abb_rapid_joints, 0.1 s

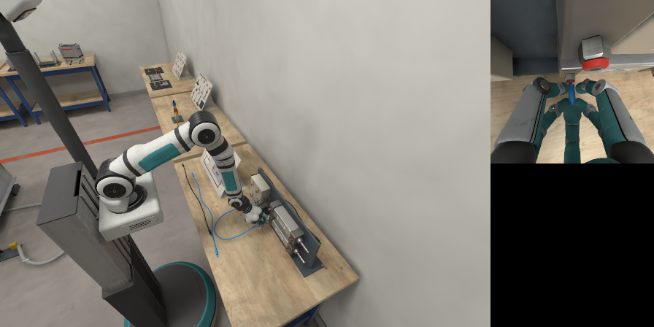R joints 8 59 112 16 -24 122, 610 -109 80, 51 -19 -84, -74 -59 -32, 21, tips 0 -22 146, 21 -7 147, 3 12 142, 12 -17 93, -12 1 142. Torso joints 920. Base. Camera 224 -696 1090, 33 68 -65, 90 -43 1
MoveAbsJ [8.5,59.4,111.5,15.7,-24.2,121.8], vmax, fine, tool0;
g_MoveTo 21.0;
Set_thumb [0.0,-22.4,146.2];
Set_index [21.3,-6.7,147.1];
Set_middle [3.2,11.7,142.3];
Set_ring [12.4,-16.9,92.9];
Set_little [-11.8,0.6,142.3];
Set_torso [920.0];
Set_base [0.0,0.0,0.0];

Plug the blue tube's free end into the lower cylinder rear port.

MoveAbsJ [8.4,59.7,110.0,16.1,-23.7,121.3], vmax, fine, tool0;
g_MoveTo 5.8;
Set_index [21.5,-6.6,147.0];
Set_middle [-3.8,-4.3,131.4];
Set_ring [12.1,-16.6,93.0];
Set_little [5.0,3.4,131.2];
Set_base [0.3,0.0,0.0];
